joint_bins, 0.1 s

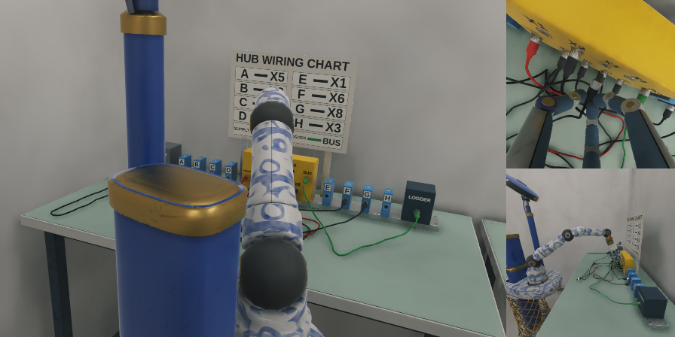R joints -34 51 -6 46 -2 64 112, 661 336 122, 33 7 -94, 17 -99 -1, 7, tips 0 -15 147, 6 9 144, -5 6 143. Torso joints 472. Base. Camera -463 -277 545, 81 50 -31, 54 -84 6

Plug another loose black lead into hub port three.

131 140 129 103 130 144 128 0 128 130 127 127 127 127 130 127 127 128 128 128 128
